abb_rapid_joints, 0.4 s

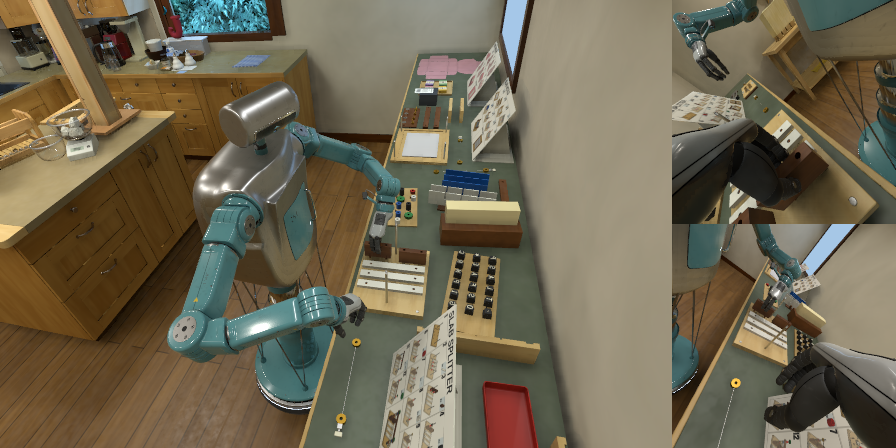R joints 9 75 7 113 105 -78 -43, 375 -359 1072, 0 0 -100, 42 91 0, 32, tips 15 23 125, 21 71 126, 4 70 125. L joints 50 40 -62 111 80 -68 -36, 368 80 939, -1 -1 -100, 7 100 -1, 14, tips 15 -29 124, 20 -58 125, 3 -57 125. Torso joints 372. Base. Camera 566 -921 1893, -25 73 -63, 96 25 -9
T_ROB_R: MoveAbsJ [8.6,74.8,6.5,113.3,104.8,-78.0,-42.7], vmax, fine, tool0;
T_ROB_R: g_MoveTo 32.4;
T_ROB_R: Set_thumb [14.5,23.0,124.8];
T_ROB_R: Set_index [21.3,70.6,125.9];
T_ROB_R: Set_middle [4.1,70.2,125.4];
T_ROB_L: MoveAbsJ [50.1,39.8,-61.6,111.2,80.1,-67.6,-36.3], vmax, fine, tool0;
T_ROB_L: g_MoveTo 14.3;
T_ROB_L: Set_thumb [14.5,-28.5,124.0];
T_ROB_L: Set_index [20.4,-58.3,124.8];
T_ROB_L: Set_middle [3.2,-57.3,124.6];
Set_torso [371.8];
Set_base [0.0,0.0,0.0];

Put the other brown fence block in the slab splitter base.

T_ROB_R: MoveAbsJ [8.7,74.8,6.5,113.3,104.8,-78.0,-42.7], vmax, fine, tool0;
T_ROB_R: g_MoveTo 32.9;
T_ROB_R: Set_thumb [14.7,22.7,124.9];
T_ROB_R: Set_index [21.3,71.4,125.9];
T_ROB_R: Set_middle [4.1,70.0,125.4];
T_ROB_L: MoveAbsJ [49.6,39.7,-61.8,110.5,79.8,-67.1,-37.1], vmax, fine, tool0;
T_ROB_L: g_MoveTo 0.0;
T_ROB_L: Set_thumb [14.8,-49.3,117.2];
T_ROB_L: Set_index [19.9,-48.4,121.7];
T_ROB_L: Set_middle [4.4,-46.7,119.1];
Set_base [0.1,-0.2,0.0];
